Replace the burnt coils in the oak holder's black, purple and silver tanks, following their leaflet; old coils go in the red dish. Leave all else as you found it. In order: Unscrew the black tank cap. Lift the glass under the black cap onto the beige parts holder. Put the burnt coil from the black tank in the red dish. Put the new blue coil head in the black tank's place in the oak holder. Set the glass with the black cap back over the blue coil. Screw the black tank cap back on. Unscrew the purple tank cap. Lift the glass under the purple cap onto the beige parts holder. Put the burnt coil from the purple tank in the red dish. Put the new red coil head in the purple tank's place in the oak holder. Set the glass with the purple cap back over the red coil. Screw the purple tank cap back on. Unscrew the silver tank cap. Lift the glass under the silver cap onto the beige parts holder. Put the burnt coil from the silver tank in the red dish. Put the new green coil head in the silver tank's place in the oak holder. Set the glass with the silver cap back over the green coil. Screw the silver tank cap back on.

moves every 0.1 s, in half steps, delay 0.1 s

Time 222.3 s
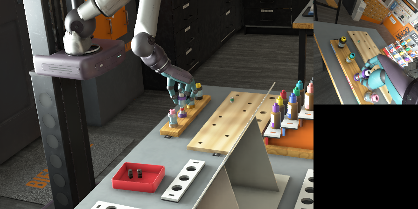C523 R508665651499600502599501512020t515529625i524563626m506564625r490543556l478542551e495563715

hold
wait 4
R497502501
R497504503
R497508503
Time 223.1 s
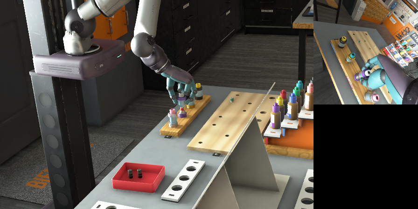C523 R508665651499600502599501512020t515529625i524563626m506564625r490543556l478542551e495563714

R497510501
R498512499
R498514499
R498514499
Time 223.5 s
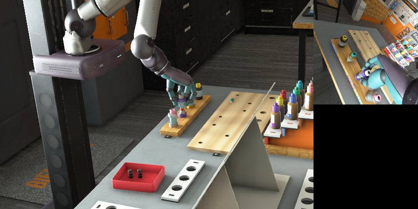C523 R508667651499600502599501512020t515529625i524563626m506564625r490543556l478542551e495564714

R497514501
R497512501
R497512501
R500512500
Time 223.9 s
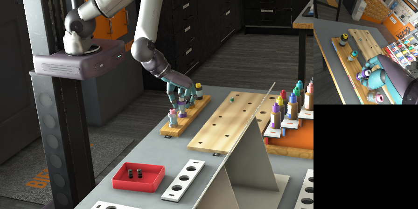C523 R508669652499600502599501512020t515529625i524563626m506564625r490543556l478542551e496566713

R500512500
R500512500
R498510499
hold
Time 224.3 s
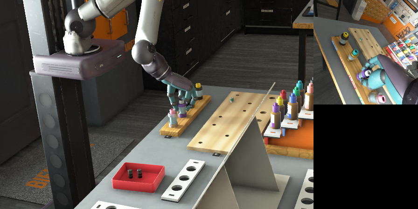C523 R508671652499600502599501512020t515529625i524563626m506564625r490543556l478542551e496567713

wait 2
Rt502517495
Rt501508498i499496499m500496499
R497498501t500499500i500501500m500501500
Rt500498500i500502500m500502500
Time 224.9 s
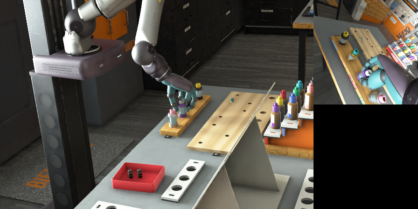C523 R508671651499600502599501512020t515528625i524563626m506564625r490543556l478542551e497567712

R497498501500494500500t500496500i500504500m500504500
R498496499500466500500t500490500i500512500m500511500r500499502l500499502
R498494499500432500500t500492500r500499504e507524464
R499492497500396500500i500506500m500506500l501498505
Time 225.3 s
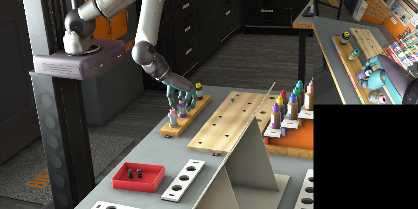C523 R508671652499600502599501516032t515523625i524569626m506570625r490542556l478542551e497567712

R496490498500372500500t500499500m500501500r500499506l500499503
R496490498500358500500l501498505
R496488498503350499500r500499505e514550464
R496488498502348501500r500500502
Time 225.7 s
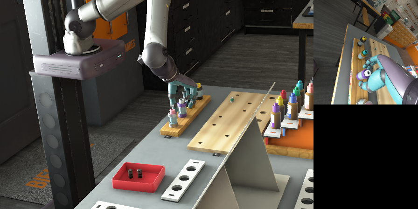C523 R508670651498600500571501570043t515518625i524575626m506576625r490541563l478540556e498573704

R498488499502348501500r500500502l500500501
R498490499502348501500l500500501
R500490500502348501500
R499494502502348501500
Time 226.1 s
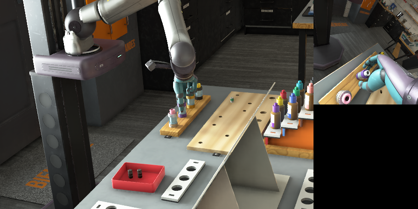C523 R508668651499600499485501599042t515518625i524575626m506575625r490541566l479539559e501581704

R499494502500350500500
R499496502499348502500
R500496500499350502500
R500496500499354502500e508510630
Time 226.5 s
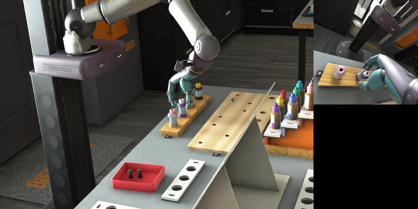C523 R508668651500600499424501565042t515518625i524575626m506575625r490541566l479539559e503582712

R498496499499362502500e506532643
R498496499499376502500e501544645
R498496499497392501500e493534624
R498496499498412499500e488526600
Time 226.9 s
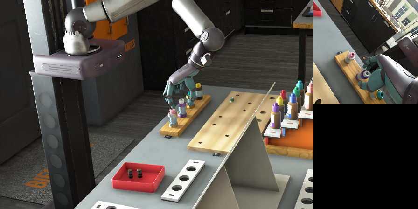C523 R509668652501600499400501494042t515518625i524575626m506575625r490541566l479539559e504584733

R496498500498432499500e487518578
R496498500498456499500
hold
hold
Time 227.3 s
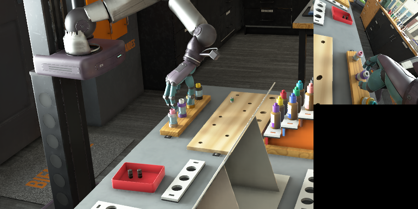C523 R508667652501600500412501453042t515518625i524575626m506575625r490541566l479539559e503587746

hold
hold
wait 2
R498498499500502500500t500513500i500487500m500488500
R499498502500506500500
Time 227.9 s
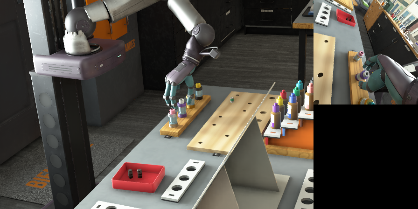C523 R508667652501600499413500450042t515518625i524575626m506575625r490541566l479539559e502588748

R500498500500510500500t500504499i499497499m500498499
R498498499500514500500t501509497i499497498m500497498r500500498l500500499
R498498499500530500500t501516495i498492497m500493497r500500497l501500497
R498498499500552500500t502521493i499489497m499490497r500500497
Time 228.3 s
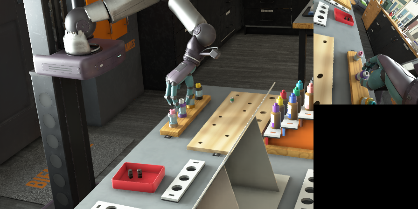C523 R509667652501600499411500454025t515527624i524566625m506567625r490541566l479539559e503588747

R498498499500584500500r500500497l501501497
R498498499501612498500r500500497
R498498499501632498500t503519494r500500497l500500498
R498498499501642498500r500500497l500500498
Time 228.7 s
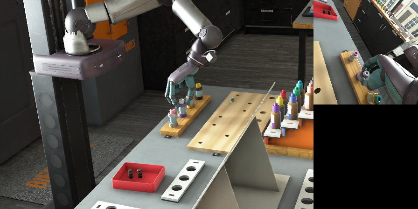C523 R509667652501600498401500489021t515529624i524565625m506565624r490541562l479540555e505591738

R498498499502644501500l500500498e501496369
R498498499503646499500r500501497l500501498e483454366
R498498499503646499500e465422366
R498496499501646498500e454408381
